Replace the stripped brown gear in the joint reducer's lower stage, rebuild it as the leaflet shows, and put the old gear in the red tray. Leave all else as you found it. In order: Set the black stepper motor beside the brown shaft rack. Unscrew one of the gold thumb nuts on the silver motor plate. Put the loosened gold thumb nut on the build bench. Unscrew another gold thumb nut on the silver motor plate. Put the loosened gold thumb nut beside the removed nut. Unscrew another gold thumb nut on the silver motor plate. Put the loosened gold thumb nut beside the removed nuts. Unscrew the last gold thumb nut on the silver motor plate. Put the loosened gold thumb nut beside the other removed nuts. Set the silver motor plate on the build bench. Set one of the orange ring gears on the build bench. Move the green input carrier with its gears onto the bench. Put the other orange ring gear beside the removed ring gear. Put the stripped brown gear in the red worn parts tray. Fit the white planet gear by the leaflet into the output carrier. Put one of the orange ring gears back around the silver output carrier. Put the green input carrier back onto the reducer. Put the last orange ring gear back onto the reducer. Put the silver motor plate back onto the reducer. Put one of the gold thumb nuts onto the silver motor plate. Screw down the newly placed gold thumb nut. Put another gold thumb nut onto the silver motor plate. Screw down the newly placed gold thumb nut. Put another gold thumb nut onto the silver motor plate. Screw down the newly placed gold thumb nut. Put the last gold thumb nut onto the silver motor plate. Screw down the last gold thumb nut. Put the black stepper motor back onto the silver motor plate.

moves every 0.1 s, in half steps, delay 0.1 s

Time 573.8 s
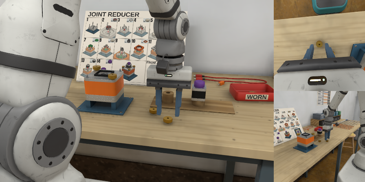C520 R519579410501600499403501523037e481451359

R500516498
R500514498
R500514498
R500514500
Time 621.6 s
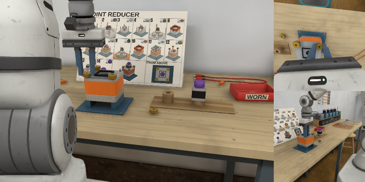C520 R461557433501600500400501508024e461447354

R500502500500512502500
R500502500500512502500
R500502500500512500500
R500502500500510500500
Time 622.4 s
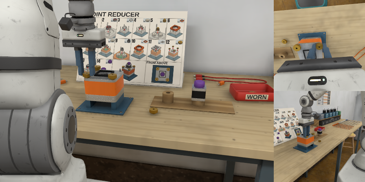C520 R461557433501600500403501523023e461447354

R500502500500510500500
R500502500500512500500
R500502500500518502500
R500500500500524502500
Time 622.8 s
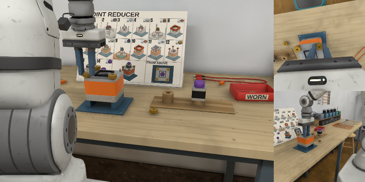C520 R461557433501600500405501530023e461447354

R500500500500528500500
R500500500500530500500
R500500500500524500500
R500500500500516500500
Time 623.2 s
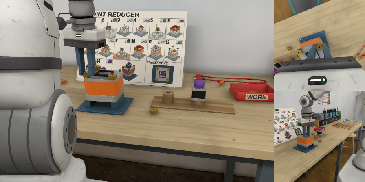C520 R461557433500600500412501547023e461447354

R500500500500496500500
hold
hold
hold
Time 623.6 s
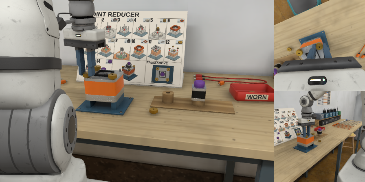C520 R461557433500600500412501547023e461447354

hold
R500500500500500500514
R500500500500500500513
hold
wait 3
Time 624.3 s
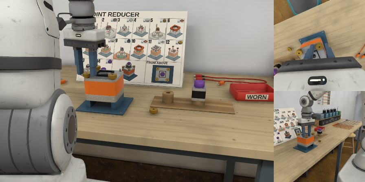C520 R461558433500600500412501547036e461447354

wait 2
R500484500500498500505
R504468500500496500500
R525462497500494500500
R549468492500492500497
R578484487500490500500
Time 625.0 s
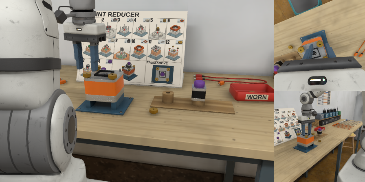C520 R463553433500600500410501545041e461446352

R597500483500490500500
R605510480500490500500
R605508480500488498500
R603506480500488498500
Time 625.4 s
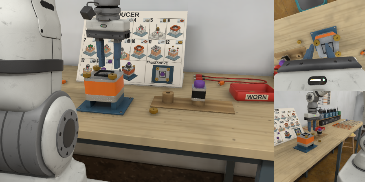C520 R481551430500600500408500538038e465446350

R603510482498490498500
R601522484498490498500
R592538487500488498500
R561566491500490500500
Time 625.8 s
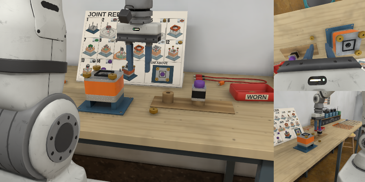C520 R502554426500600500405500531038e470447352

R529590495500492500500
R506594499500494498500
R500582500500496498500
R500560500500496498500
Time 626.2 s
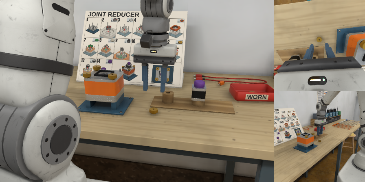C520 R510570425500600500403500525038e477450361

R498544498
R498522498
hold
R500500500
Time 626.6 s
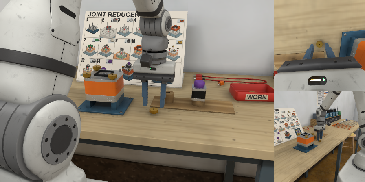C520 R510579424501600500403501523038e480453366

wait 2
R500506498
R500512498
R500516498
R500516500
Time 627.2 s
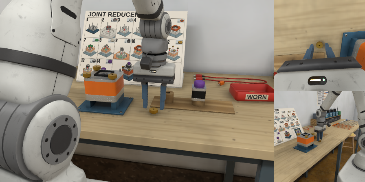C520 R510581424501600500403501523038e480453367

R498514500
R498512500
R500508500
hold
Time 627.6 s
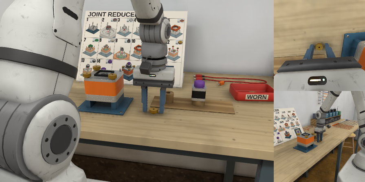C520 R510584424501600500403501523038e481454369

hold
hold
R500498500500500500495
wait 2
R500500500500500500495
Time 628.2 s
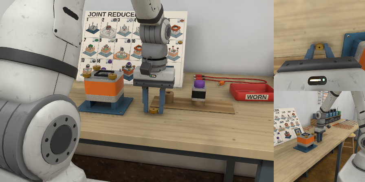C520 R510584424501600500403501523033e481454369

hold
R500500500500500500495
hold
R500500500500500500495
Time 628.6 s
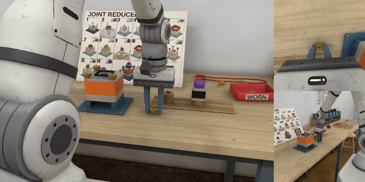C520 R510584424501600500403501523024e481454369

hold
R500500500500500500495
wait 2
R498486500500498500500
R498468500
R500444498500496500500
R500432498500490500500
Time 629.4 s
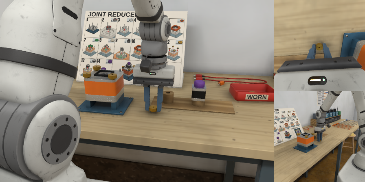C520 R510581424501600500403501522024e480453367

R496430504500478500500
R491436509500466500500
R488450513500460500500
R489464511500460500500
